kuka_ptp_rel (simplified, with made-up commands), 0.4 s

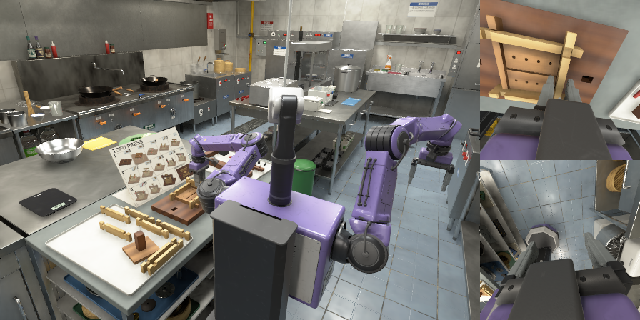R joints 153 -7 -29 77 49 -99 4, 528 -363 298, 0 0 -100, 0 -100 0, 94. L joints 109 -6 -75 98 98 -90 29, 391 568 78, 0 -1 -100, 100 0 0, 25. Torso joints 680. Base. Camera -628 -271 805, 78 47 -42, 52 -85 2

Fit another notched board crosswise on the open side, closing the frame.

L: PTP_REL {A1 0.33, A2 -0.04, A3 -0.16, A4 0.01, A5 -0.24, A6 -0.21, A7 0.15}
L: GRIP(24.0)
